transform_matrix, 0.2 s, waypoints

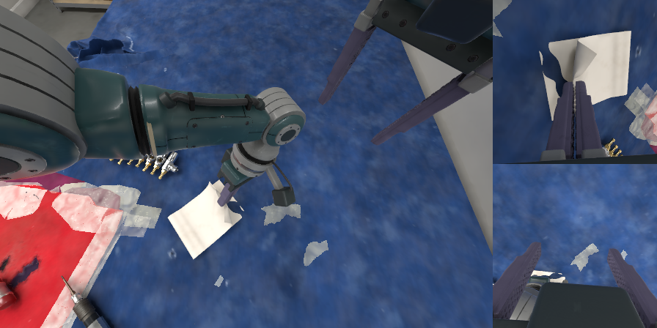R 345 53 1052, 0 0 -100, 0 -100 0, 80. L 140 120 863, -50 2 -87, -87 3 50, 2. Camera 137 42 1239, 24 27 -93, 75 -66 0
right matrix: 1.000 0.000 0.002 0.345 0.000 -1.000 -0.001 0.053 0.002 0.001 -1.000 1.052; gripper: 0.080
left matrix: -0.030 -0.867 -0.498 0.140 -1.000 0.025 0.017 0.120 -0.002 0.499 -0.867 0.863; gripper: 0.002

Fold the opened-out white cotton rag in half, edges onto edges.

right matrix: 1.000 0.000 0.000 0.345 0.000 -1.000 0.000 0.053 0.000 0.000 -1.000 1.052
left matrix: -0.030 -0.867 -0.498 0.151 -1.000 0.026 0.016 0.120 -0.001 0.498 -0.867 0.846; gripper: 0.000
